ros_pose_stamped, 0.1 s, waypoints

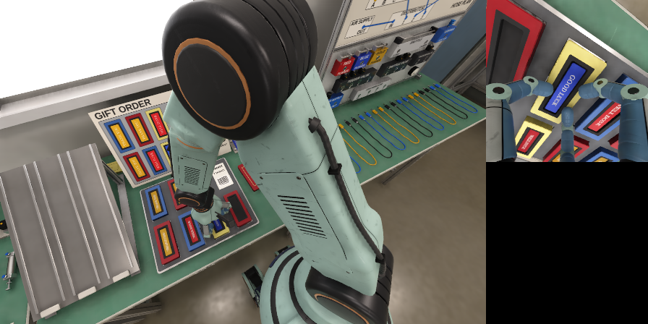R 275 166 847, 0 -6 -100, 3 100 -6, 37, tips 0 -29 133, 22 13 131, -22 13 132. Base. Head -28 56. Camera 35 177 1516, 49 -26 -83, -47 -88 0
pose: {position: {x: 0.2751, y: 0.1659, z: 0.8474}, orientation: {x: 0.013, y: 0.999, z: -0.029, w: 0.000}}
gripper: {position: 0.0372}
thumb: {thumb_x: 0.0000, thumb_y: -0.0291, thumb_z: 0.1328}
index: {index_x: 0.0215, index_y: 0.0133, index_z: 0.1314}
middle: {middle_x: -0.0216, middle_y: 0.0134, middle_z: 0.1319}
base: {forward: 0.0000, left: 0.0000, turn_left: 0.000}
head: {pan: -0.490, tilt: 0.977}

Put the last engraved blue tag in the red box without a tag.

pose: {position: {x: 0.2746, y: 0.1650, z: 0.8475}, orientation: {x: 0.013, y: 0.999, z: -0.029, w: 0.000}}
gripper: {position: 0.0430}
thumb: {thumb_x: 0.0000, thumb_y: -0.0307, thumb_z: 0.1328}
index: {index_x: 0.0253, index_y: 0.0152, index_z: 0.1318}
middle: {middle_x: -0.0254, middle_y: 0.0152, middle_z: 0.1323}
base: {forward: 0.0000, left: 0.0001, turn_left: 0.000}
head: {pan: -0.486, tilt: 0.977}
